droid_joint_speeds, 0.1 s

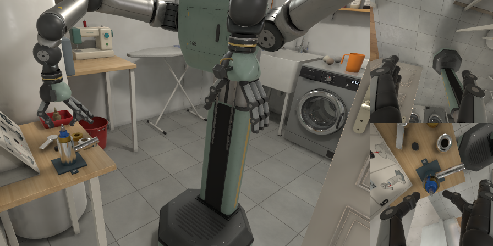R joints 104 26 -119 77 -70 18 -11, 620 -208 170, -1 1 -100, -88 47 2, 46, tips 0 -33 144, 23 96 135, 0 31 146, -23 95 136. L joints 153 55 -141 124 -77 29 -123, 422 332 332, 0 0 -100, 0 -100 0, 126, tips 0 76 145, 23 -74 147, 0 -74 147, -23 -74 147. Torso joints 779. Base. Camera 913 622 573, -67 -60 -44, -68 73 5

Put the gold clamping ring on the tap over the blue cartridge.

[0.21, 0.26, -0.15, 0.38, 0.07, 0.02, -0.21, 0.51, 0.000, 0.000, 0.000, 0.000, 0.010, -0.011, 0.000, 0.000, 0.000, 0.000, 0.000, 0.000, -0.01, 0.00, 0.00, 0.01, 0.01, -0.01, 0.01, 0.00, 0.000, 0.000, 0.000, 0.000, 0.000, 0.000, 0.000, 0.000, 0.000, 0.000, 0.000, 0.000, 0.004, 0.000, 0.000, 0.00]
